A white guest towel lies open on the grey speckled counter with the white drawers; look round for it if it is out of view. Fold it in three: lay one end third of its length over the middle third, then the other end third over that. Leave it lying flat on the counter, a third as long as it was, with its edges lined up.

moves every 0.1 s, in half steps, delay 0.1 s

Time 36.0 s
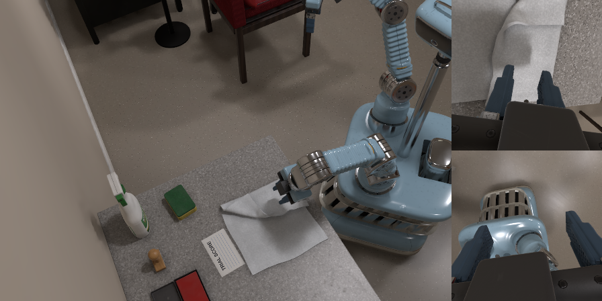C557 R551810591497600501533500594094e620793583 L506803405466593515468473591037e577798433

L468498512482526503497
L468502512484526504500
L468502512484524504500
L465504510486524504500
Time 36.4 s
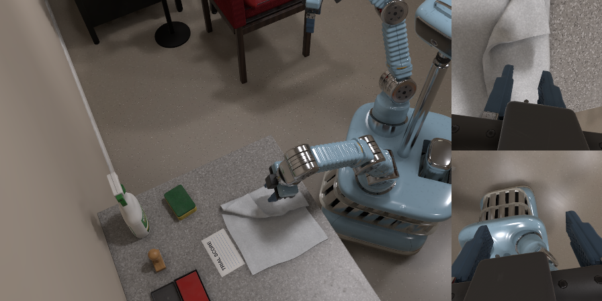C557 R551810591497600501533500594094e620793583 L500804407466593512483482597034e573799434

L465504510486524504500
L465508510485524505500
L465510512487522506500
L467510513487522506500
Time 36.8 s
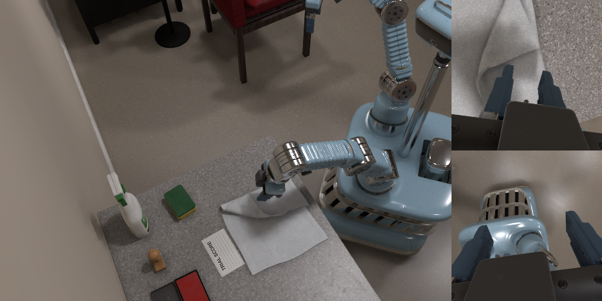C557 R551810591497600501533500594094e620793583 L492806409465593508500492600034e567802435

L467510513488522505500
L467510513488522505500
L468508512490520506500
L479506509493512505500
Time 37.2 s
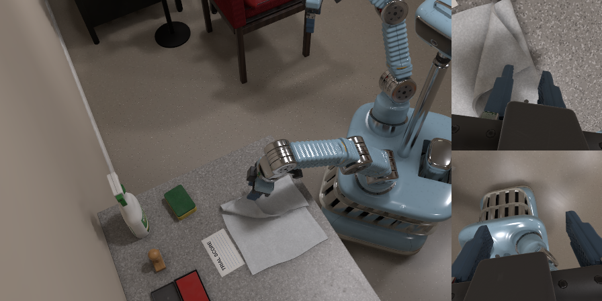C557 R551810591497600501533500594094e620793583 L486808411463593506513498599034e565802436

hold
hold
L502494501500500500500
L502496501
